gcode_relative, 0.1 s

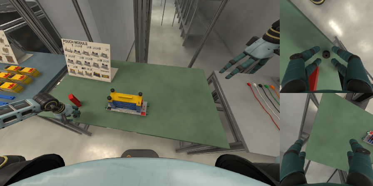R 450 -439 340, 0 0 -100, -25 97 0, 112, tips 19 -66 131, 19 66 131, -19 66 131, -19 -66 131. L 356 434 40, 9 7 -99, -58 81 0, 28, tips 19 21 131, 19 -24 131, -19 -21 131, -19 21 131. Base. Head 0 54. Camera 126 0 622, 58 0 -81, 0 -100 0

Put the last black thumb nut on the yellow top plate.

T2 G91 G1 X2.8 Y2.0 Z10.1 A-0.8 B1.0 C-2.6 S24.1
T2 M100 (thumb) 0.0 -1.9 -0.5
T2 M100 (index) 0.0 1.4 -1.1
T2 M100 (middle) 0.0 2.4 -1.0
T2 M100 (ring) 0.0 -2.4 -1.0
